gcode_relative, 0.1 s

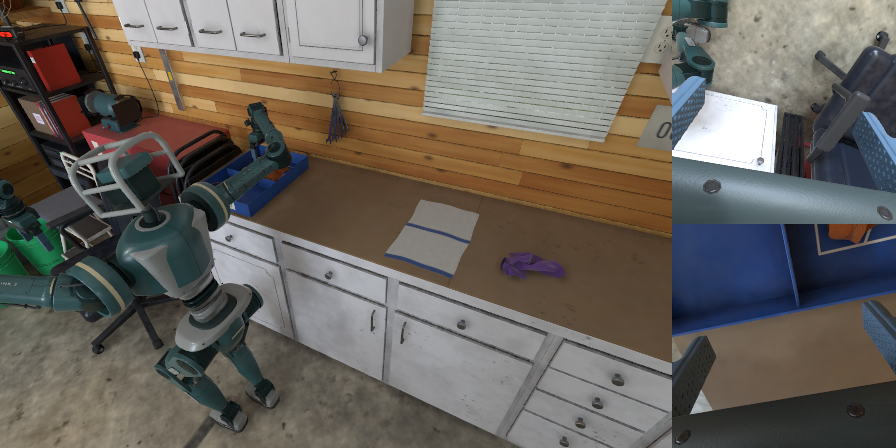R 129 -658 204, 1 0 -100, 0 -100 0, 110. L 421 178 235, 0 -2 -100, 100 1 0, 110. Base. Camera -896 485 984, 39 -67 -63, -88 -47 -5

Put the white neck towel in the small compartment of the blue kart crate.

M100 (base) -9.1 10.0 0.0
